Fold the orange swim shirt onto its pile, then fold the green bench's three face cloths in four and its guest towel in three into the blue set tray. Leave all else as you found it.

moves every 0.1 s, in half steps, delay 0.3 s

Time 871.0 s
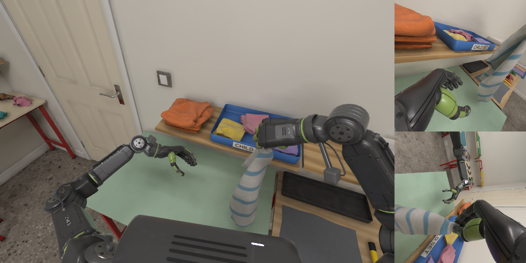C542 R546605353504582557400500507000t519539624i521556626m504549626r488547621l473549609e608612286 L486663374561557445433500426055t515488625i521418625m504419625r488418621l473416609e392646326

hold
hold
hold
hold
R503494495500498500500 L503490495
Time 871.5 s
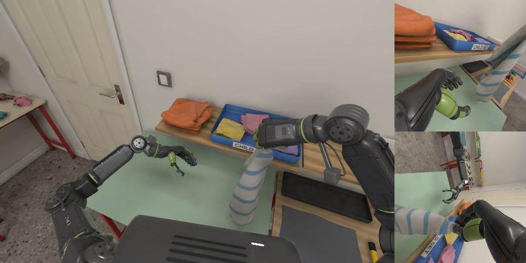C542 R546605353504582557400500507000t519539624i521556626m504549626r488547621l473549609e608612286 L486663374561557445433500426055t515488625i521418625m504419625r488418621l473416609e392646326

R504490493500496500500 L504484493498502499500
R503484490500494500500 L504476493497504496500
R504480489500492500500 L507470492497506496500
R506478490500490500500 L508466490497506496500
R507478488501488498500 L508464490496508495500
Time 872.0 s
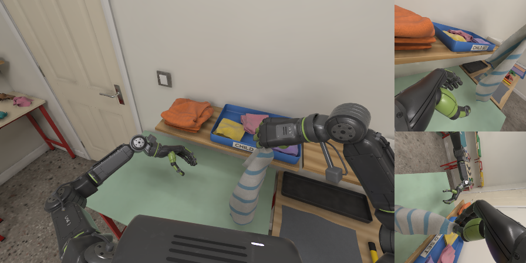C542 R546604352503582557400500505000t519539624i521556626m504549626r488547621l473549609e607611286 L487661374560556444432499427055t515488625i521418625m504419625r488418621l473416609e392646326

R507476488500488500500 L508462490496508495500
R507474488500488500500e499486497 L508460490496508495500
R507474488500488500500 L509460489496508495500
R508476486500490500500 L510462490496508495500
R506476485500488500500 L512464491496506495500
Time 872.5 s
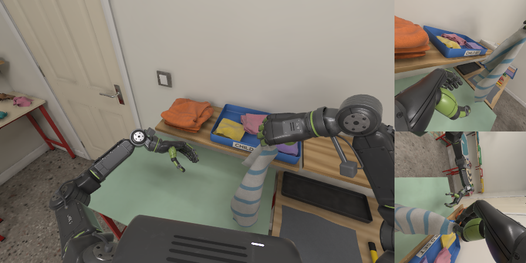C542 R547599350497582557400500495000t519539624i521556626m504549626r488547621l473549609e607608286 L488652372559552438427500431055t515488625i521418625m504419625r488418621l473416609e395646329

R507476488500488500500 L511464492495506497500
R505476487500488500500 L516464495495506497500
R505476487500488500500 L523468499495506497500
R505476487500488500500 L526470498497506496500
R505476487500486500500 L525468500497506496500
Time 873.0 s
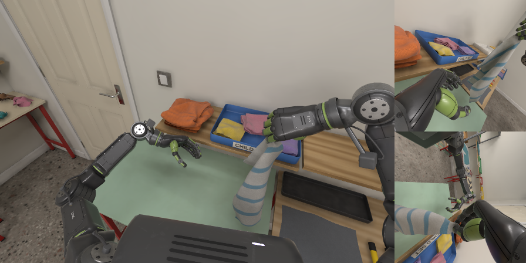C542 R548593347491582557401500484000t520539624i521556626m504549626r488547621l473549609e605605287 L491642370556547432423500436055t515488625i521418625m504419625r488418621l473416609e399645333

R504476484500486500500 L525468500497506496500
R504476484500488500500 L526468498495506497500
R503476486500486500500 L526468498495506497500
R503476486500486500500 L525470500497506498500
R503478486500488500500 L523472499497506498500
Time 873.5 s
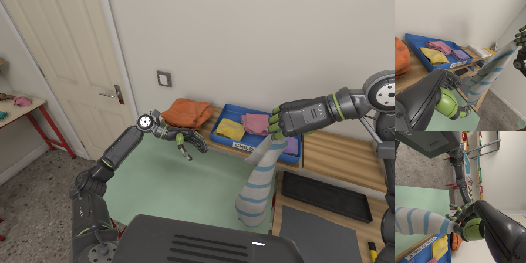C542 R549586344483582555404500471000t520540624i521556626m504548626r488547621l473549609e603602288 L498633370553542426419500441055t515488625i521418625m504419625r488418621l473416609e407644339

R504480489501490498500 L521474500497504496500
R503484490501492498500 L515478497499504497500
R502488492500494500500 L511484497498502499500
R501494494
L504496497
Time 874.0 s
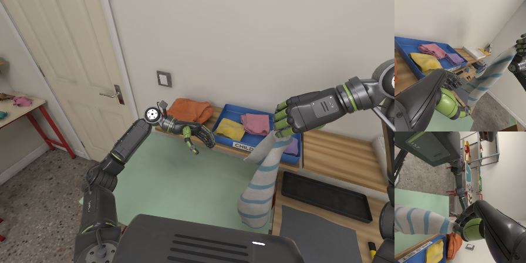C542 R549581342478582553408501462000t520540624i521556626m504548626r488547621l473549609e600598289 L503627371551538423416500445055t515488625i521418625m504419625r488418621l473416609e414643344

hold
hold
hold
hold
hold
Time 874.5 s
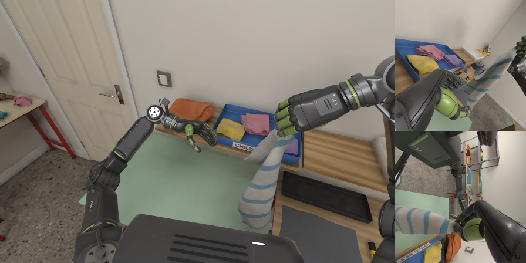C542 R549580341477582553408500460000t520540624i521556626m504548626r488547621l473549609e600598289 L504625371550538422416500446055t515488625i521418625m504419625r488418621l473416609e415642344

hold
hold
hold
hold
hold
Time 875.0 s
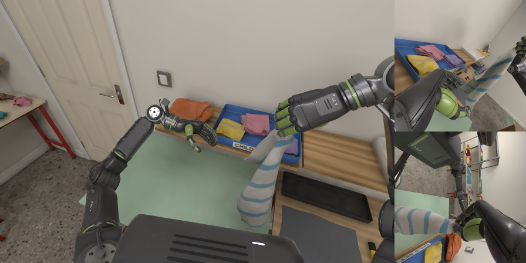C542 R549580341477582553408500460000t520540624i521556626m504548626r488547621l473549609e600598289 L504625371550538422416500446055t515488625i521418625m504419625r488418621l473416609e415642344

hold
hold
hold
hold
hold
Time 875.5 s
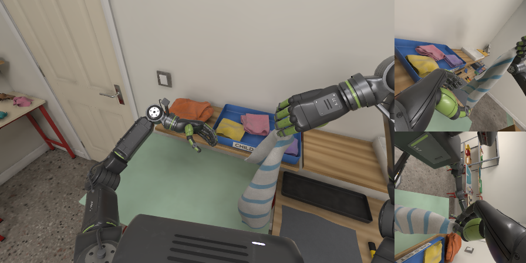C542 R549580341477582553408500460000t520540624i521556626m504548626r488547621l473549609e600598289 L504625371550538422416500446055t515488625i521418625m504419625r488418621l473416609e415642344

hold
hold
hold
hold
hold
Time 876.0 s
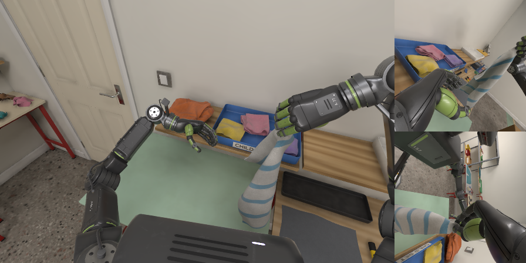C542 R549580341477582553408500460000t520540624i521556626m504548626r488547621l473549609e600598289 L504625371550538422416500446055t515488625i521418625m504419625r488418621l473416609e415642344

hold
hold
hold
hold
hold
hold
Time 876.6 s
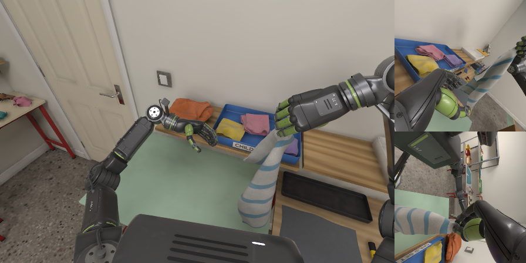C542 R549580341477582553408500460000t520540624i521556626m504548626r488547621l473549609e600598289 L504625371550538422416500446055t515488625i521418625m504419625r488418621l473416609e415642344

hold
hold
hold
hold
hold
hold
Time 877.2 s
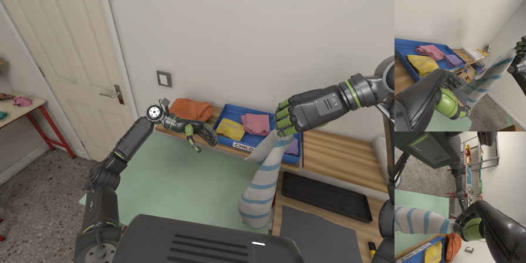C542 R549580341477582553408500460000t520540624i521556626m504548626r488547621l473549609e600598289 L504625371550538422416500446055t515488625i521418625m504419625r488418621l473416609e415642344

hold
hold
hold
hold
L505500491500494500500
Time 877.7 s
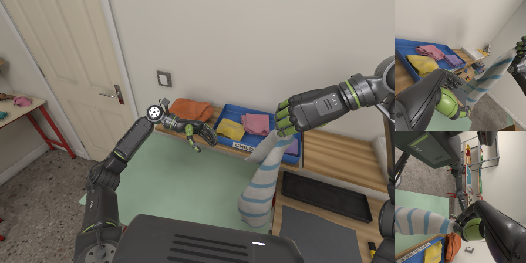C542 R549580341477582553408500460000t520540624i521556626m504548626r488547621l473549609e600598289 L504625371550538422416500446055t515488625i521418625m504419625r488418621l473416609e415642344

L510502487501488498500
L513502480501482498500e470504483
L518502476498478499500e465500481
L522504473498476499500
L522504473499476497500
L521504475499476497500
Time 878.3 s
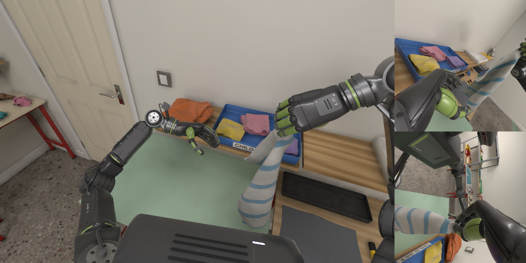C542 R549580341477582553408500460000t520540624i521556626m504548626r488547621l473549609e600598289 L508626367561537430425500434055t515488625i521418625m504419625r488418621l473416609e409643341

L521504475498476499500
L522504473498476499500
L522504473498476499500
L517502477501480498500
L511500484501484498500
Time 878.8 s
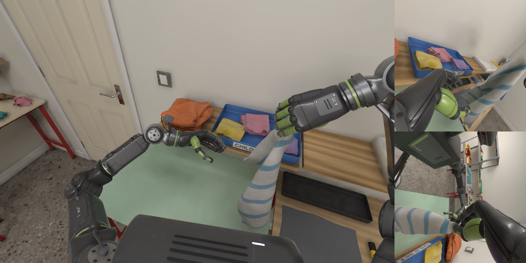C542 R549580341477582553408500460000t520540624i521556626m504548626r488547621l473549609e600598289 L513628362575535444440500420055t515488625i521418625m504419625r488418621l473416609e401642336

L508500490
L503498495
hold
hold
hold
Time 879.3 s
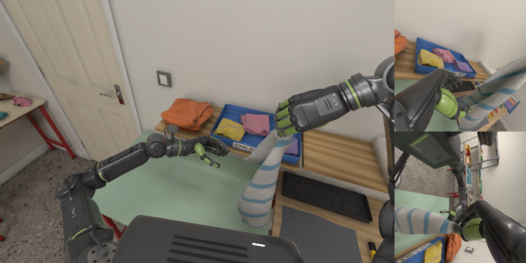C542 R549580341477582553408500460000t520540624i521556626m504548626r488547621l473549609e600598289 L516629359581534452449500414055t515488625i521418625m504419625r488418621l473416609e398640334

hold
hold
hold
hold
hold
hold
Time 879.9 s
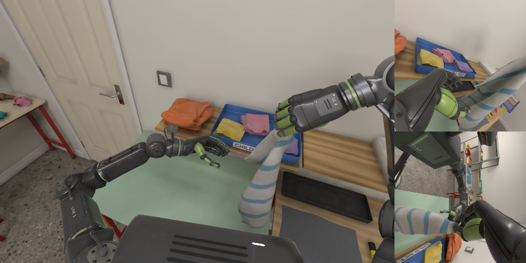C542 R549580341477582553408500460000t520540624i521556626m504548626r488547621l473549609e600598289 L516629359581534452449500414055t515488625i521418625m504419625r488418621l473416609e398640334

hold
L505496496500498500500t500495500i500505500m500505500r500505500l500504500
L510494494500496500500
L515490494501494503500t500495500i500505500m500505500r500505500l500504500
L517488494501494503500t500499500i500501500m500501500r500504500l500504500
L521486491501492503500t500493499i500504500m500502500
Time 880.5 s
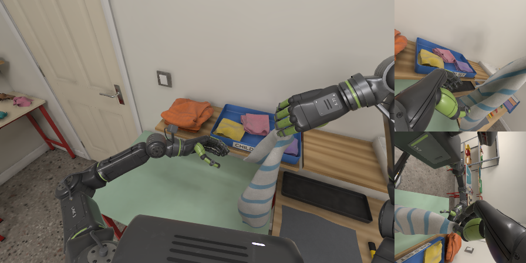C542 R549580341477582553408500460000t520540624i521556626m504548626r488547621l473549609e600598289 L517628359582534453450500413050t515486625i521421625m504421625r488420621l473418609e399640335

L523486492501490503500t500498500i500502500
L524484493503490504500t500493499i500505500m500503500
L524486493503490504500t500501500i499500500m500501500e522490519
L524486493501492503500
L523484492501492503500i500499500
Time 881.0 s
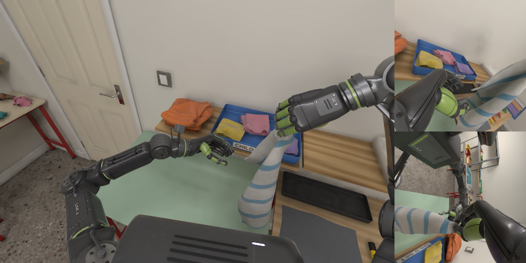C542 R549580341477582553408500460000t520540624i521556626m504548626r488547621l473549609e600598289 L522626358584536459457500410040t515480624i521426625m504425625r488425621l473423609e403638338

L523486492503490504500
L523486492503490502500
L523486492502490501500
L523488492501492503500
L524496490
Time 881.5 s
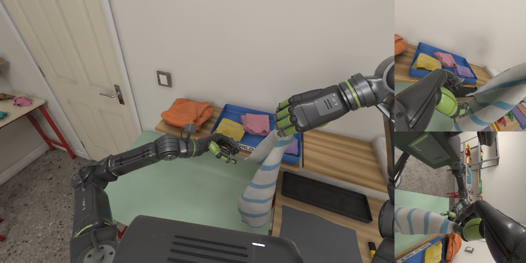C542 R549580341477582553408500460000t520540624i521556626m504548626r488547621l473549609e600598289 L529622357586540468465500406040t515480624i521426625m504426625r488425621l473423609e410637343

L524504490500498500500
L524510490
L522510489
L521508491
L518506492
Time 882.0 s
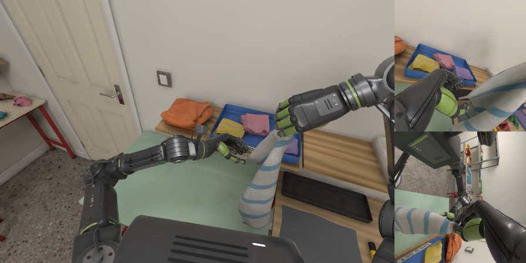C542 R549580341477582553408500460000t520540624i521556626m504548626r488547621l473549609e600598289 L535622355587541472469500405040t515480624i521426625m504426625r488425621l473423609e417638346

L513504493
L510502494
hold
hold
hold
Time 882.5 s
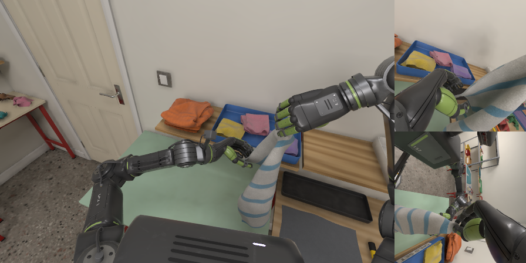C542 R549580341477582553408500460000t520540624i521556626m504548626r488547621l473549609e600598289 L539624354587541472469500405040t515480624i521426625m504426625r488425621l473423609e422640348

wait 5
Lt500498500i500503500m500502500r500502500l500501500
Lt500495500i500505500m500505500r500504500l500504500
Li500505500r500504500
L499498497t500496500i500505500m500505500r500504500l500504500
Lt500497500i500505500m500505500r500504500l500504500
Lt500497500i500505500m500505500r500504500l500504500
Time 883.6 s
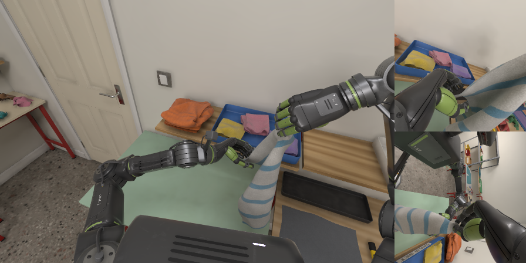C542 R549580341477582553408500460000t520540624i521556626m504548626r488547621l473549609e600598289 L540624354587541472469500405032t515477624i521430625m504430625r488429621l473426609e422640348

Lt500496500i500506500m500505500r500504500l500505500
Lt500496500i500506500m500505500r500504500l500505500
Lt500496500i500506500m500505500r500504500l500506500
L499498497t500496500i500506500m500505500r500504500l500506500
Lt500496500i500506500m500505500r500504500l500506500
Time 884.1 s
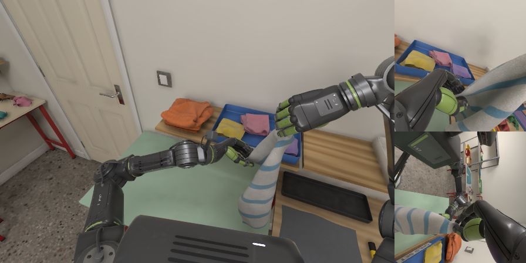C542 R549580341477582553408500460000t520540624i521556626m504548626r488547621l473549609e600598289 L540624354587541472469500405019t515472624i521439626m504438625r488435621l472433610e422640348

Lt500496500i500506500m500505500r500504500l500506500
Lt500496500i500506499m500505500r500504500l500506500
Lt500496500i500507499m500505500r500504500l500506500
Lt499495500i500506499m500506500r500504500l500506500
Lt499494500m500506500r500504500l500506500
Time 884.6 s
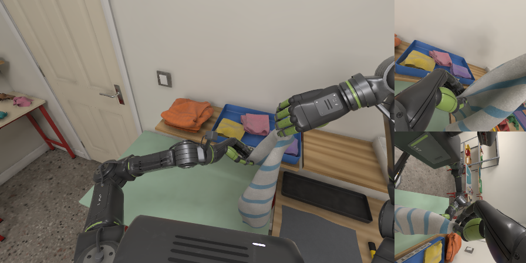C542 R549580341477582553408500460000t520540624i521556626m504548626r488547621l473549609e600598289 L540624354587541472469500405006t515466624i521447626m504445626r488441621l472442610e422640348

Lt500496499i499503499m500504499r500505500
Lt501486496i499507497m501505497r500508500
Lt502477492i498512495m501507496
Lt502472490i498515494m501508496
L499498497
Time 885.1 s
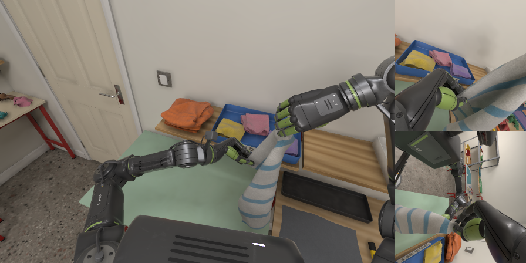C542 R549580341477582553408500460000t520540624i521556626m504548626r488547621l473549609e600598289 L540624354587541472469500405002t515466625i521450625m504449626r488449622l472450610e422640348

hold
Lt501474490i495513494
hold
hold
hold
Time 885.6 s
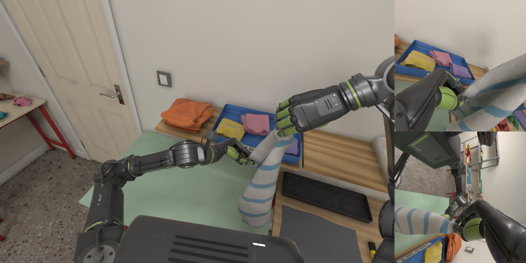C542 R549580341477582553408500460000t520540624i521556626m504548626r488547621l473549609e600598289 L540624354587541472469500405000t517465626i526451625m504449626r488453621l472450610e422640348

hold
hold
hold
hold
hold
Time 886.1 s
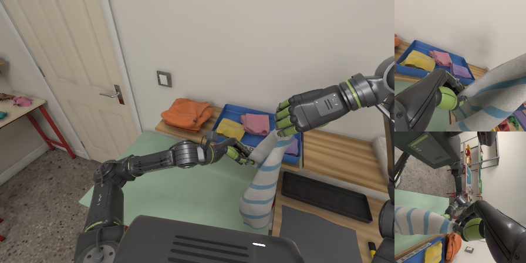C542 R549580341477582553408500460000t520540624i521556626m504548626r488547621l473549609e600598289 L540624354587541472469500405000t517464625i524450626m504449626r488453621l472450610e422640348

hold
hold
hold
hold
hold
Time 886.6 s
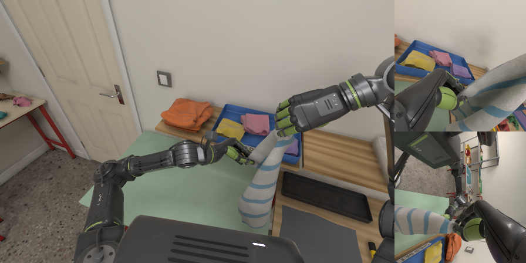C542 R549580341477582553408500460000t520540624i521556626m504548626r488547621l473549609e600598289 L540624354587541472469500405000t517464625i524450626m504449626r488453621l472450610e422640348

hold
hold
hold
hold
hold
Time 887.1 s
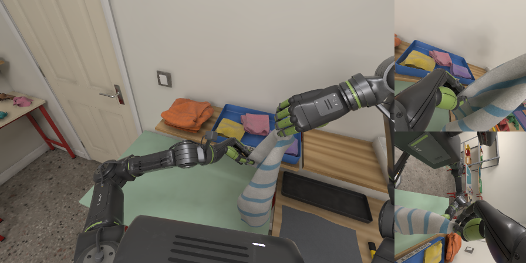C542 R549580341477582553408500460000t520540624i521556626m504548626r488547621l473549609e600598289 L540624354587541472469500405000t517464625i524450626m504449626r488453621l472450610e422640348

hold
hold
hold
hold
hold
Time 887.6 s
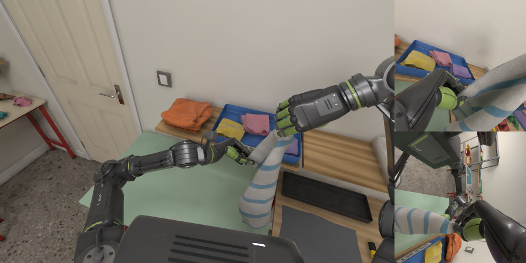C542 R549580341477582553408500460000t520540624i521556626m504548626r488547621l473549609e600598289 L540624354587541472469500405000t517464625i524450626m504449626r488453621l472450610e422640348

hold
hold
hold
hold
hold
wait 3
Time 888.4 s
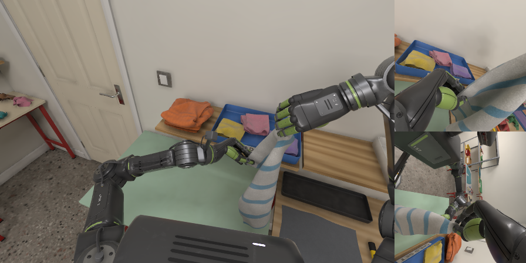C542 R549580341477582553408500460000t520540624i521556626m504548626r488547621l473549609e600598289 L540624354587541472469500405000t517464625i524450626m504449626r488453621l472450610e422640348

hold
hold
hold
hold
hold
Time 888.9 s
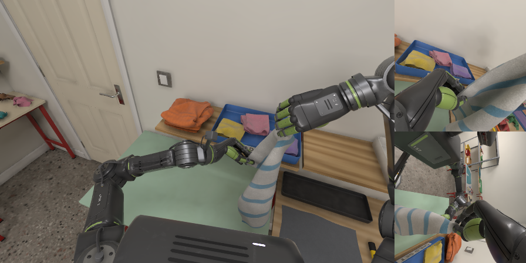C542 R549580341477582553408500460000t520540624i521556626m504548626r488547621l473549609e600598289 L540624354587541472469500405000t517464625i524450626m504449626r488453621l472450610e422640348

hold
hold
hold
hold
hold
hold
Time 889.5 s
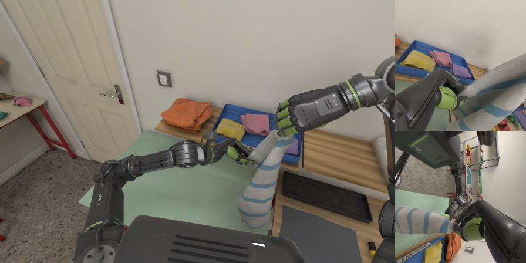C542 R549580341477582553408500460000t520540624i521556626m504548626r488547621l473549609e600598289 L540624354587541472469500405000t517464625i524450626m504449626r488453621l472450610e422640348

hold
hold
hold
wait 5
R501496498500502500500 L496492500503500502500
R503494499502506501500 L490482501508500507500
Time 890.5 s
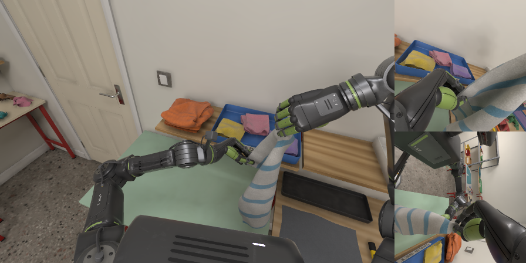C542 R549580341477582553408500460000t520540624i521556626m504548626r488547621l473549609e600598289 L540624354587541472469500405000t517464625i524450626m504449626r488453621l472450610e422640348

R504492497504510500500 L485472503513500510500
R505492498506514501500 L481466505516500513500
R507490499505518503500 L478460506517500514500e491452504
R508490502505518503500 L476456507519500515500
R508490502506518501500 L473456508521500516500
R508490502506520501500 L476456507521502516500
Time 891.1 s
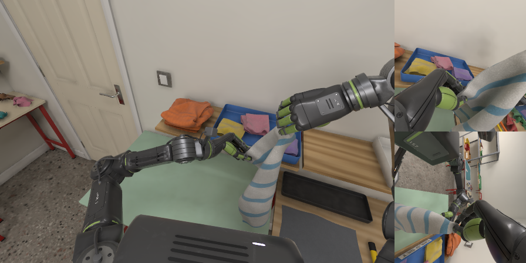C542 R551579342482580558405500470000t520540624i521556626m504548626r488547621l473549609e602598287 L535618356583551477468508405000t517464625i524450626m504449626r488453621l472450610e420631349

R506488501506518501500 L476456507521500516500
R506490501506518501500 L478456506521498516500
R506492501506516501500e511496485 L482458504521496516500
R506494501506516501500 L485460503522496514500
R506494501506516501500 L486460504522494514500
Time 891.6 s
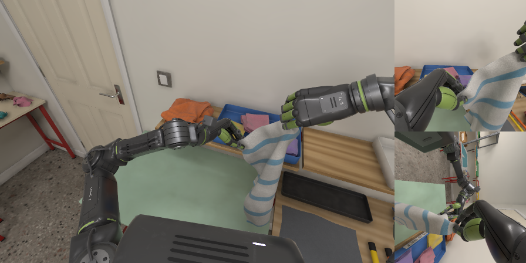C542 R553576344492576564401500487000t520540624i521556626m504548626r488547621l473549609e605597284 L528607359574567489467522408000t517464625i524450626m504449627r488453621l472450610e419620349

R504492500504514500500 L487460502522494514500
R504492500504514500500 L486460501522494514500
R504494500504516500500 L485460503522494514500
R504494500504516500500 L485460503522494514500
R503494502505514498500 L487462502522494514500
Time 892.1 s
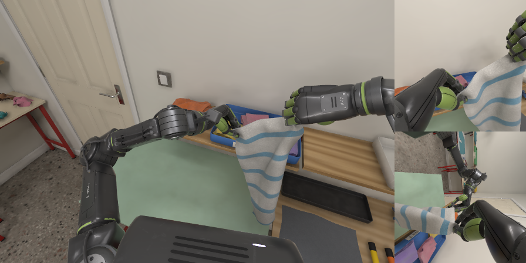C542 R555575345500574568400500500000t519539624i521556626m504548626r488547621l473549609e607596281 L525598361565576505467534412000t517464625i524450626m504449627r488453621l472450610e421611349

R503494502507514499500 L488464500522492514500
R503494502506516501500 L490464501522490514500e510460494
R503494502504514500500 L493464501520488513500
R503492502505514498500 L494466499520486513500
R503494502505514498500 L495468497520486513500
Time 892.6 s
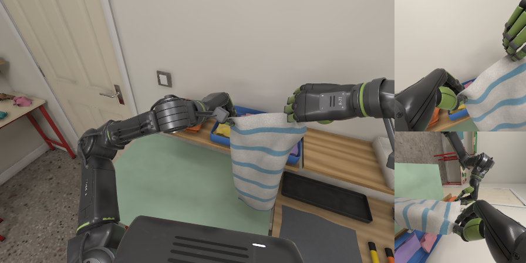C542 R557574346510570570401500514000t519539624i521556626m504548626r488547621l473549609e609596279 L521589364554581525467547418000t517464625i525449626m504449627r488453621l472450610e423601348

R503494502505514498500 L497466498520488513500
R503494504505514498500 L496466500520486513500
R503492504505512498500 L496468500520486513500
R501494503504512497500 L494470499518488512500
R502494501503512499500 L497474498515490511500
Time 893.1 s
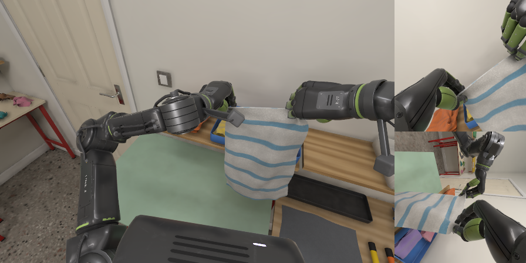C542 R559573348521567571404500529000t519539624i521556626m504548626r488547621l473549609e609594277 L519579365537579548470560425000t517464625i525449626m504449627r488453621l472450610e429591346

R502494501503508499500 L497478498512490507500
R500496500503506499500 L497484498510494506500
L497490498
R499498497
hold
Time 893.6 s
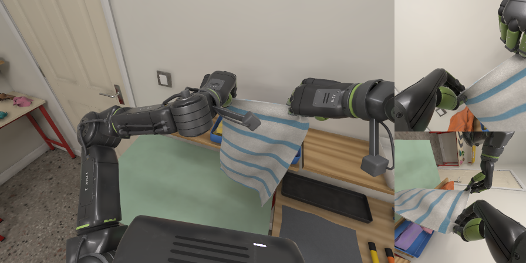C542 R560572349528565571407500536000t519539624i521556626m504549626r488547621l473549609e608592277 L518573366526575561472566431000t517463625i525449626m504449627r488453621l472450610e432585344

hold
hold
hold
hold
hold
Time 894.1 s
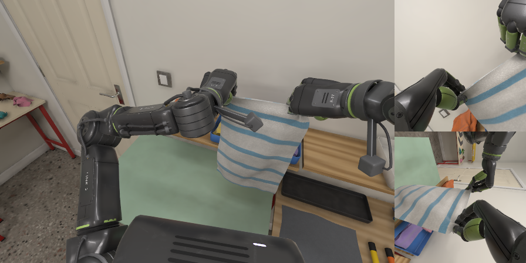C542 R560572349529564571407500537000t519539624i521556626m504549626r488547621l473549609e608592277 L518573366525574562471567432000t517463625i525449626m504449627r488453621l472450610e432585344

hold
hold
hold
hold
hold
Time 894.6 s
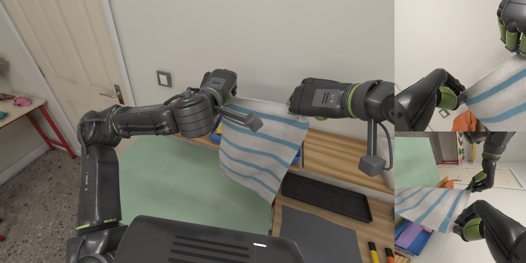C542 R560572349529564571407500537000t519539624i521556626m504549626r488547621l473549609e608592277 L518573366525574562471567432000t517463625i525449626m504449627r488453621l472450610e432585344

hold
hold
hold
hold
hold
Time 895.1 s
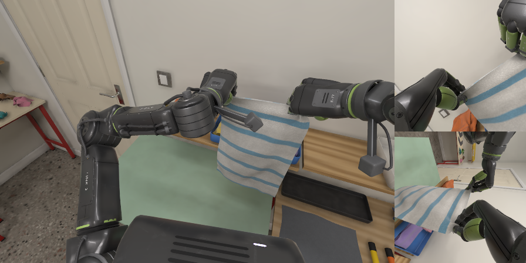C542 R560572349529564571407500537000t519539624i521556626m504549626r488547621l473549609e608592277 L518573366525574562471567431000t517463625i525449626m504449627r488453621l472450610e432585344

hold
hold
hold
hold
hold
